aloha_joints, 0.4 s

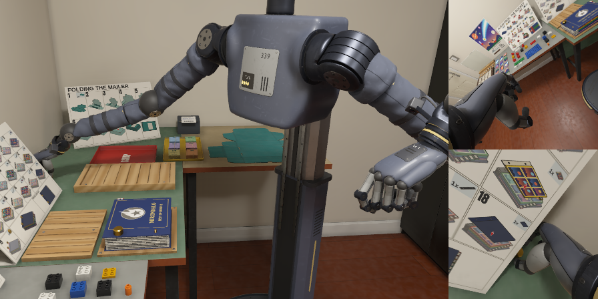R joints 20 45 -1 40 36 -29 12, 513 -697 28, 10 -7 -99, 76 -63 12, 38, tips 15 20 124, 24 74 125, 6 73 125, -10 40 66, -21 39 60. L joints -47 34 73 135 93 -90 -33, 230 434 303, 0 0 -100, -88 48 0, 22, tips 16 -21 107, 17 -73 108, 6 -44 74, -10 -40 66, -21 -39 60. Torso joints 810. Base. Camera 823 685 631, -61 -71 -35, -76 65 2
[-0.817, 0.597, 1.274, 2.351, 1.617, -1.576, -0.581, 0.23, 0.016, -0.021, 0.107, 0.017, -0.073, 0.108, 0.006, -0.044, 0.074, -0.010, -0.040, 0.066, -0.021, -0.039, 0.060, 0.350, 0.777, -0.024, 0.702, 0.621, -0.506, 0.217, 0.40, 0.015, 0.020, 0.124, 0.024, 0.074, 0.125, 0.006, 0.073, 0.125, -0.010, 0.040, 0.066, -0.021, 0.039, 0.060, 0.810, 0.000, 0.000, 0.000]

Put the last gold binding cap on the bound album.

[-0.817, 0.599, 1.273, 2.353, 1.616, -1.575, -0.577, 0.23, 0.016, -0.021, 0.107, 0.017, -0.073, 0.108, 0.006, -0.044, 0.074, -0.010, -0.040, 0.065, -0.021, -0.039, 0.060, 0.392, 0.757, -0.040, 0.616, 0.646, -0.458, 0.162, 0.40, 0.014, 0.020, 0.124, 0.024, 0.074, 0.126, 0.007, 0.074, 0.126, -0.010, 0.040, 0.065, -0.021, 0.039, 0.059, 0.810, 0.000, 0.000, 0.000]
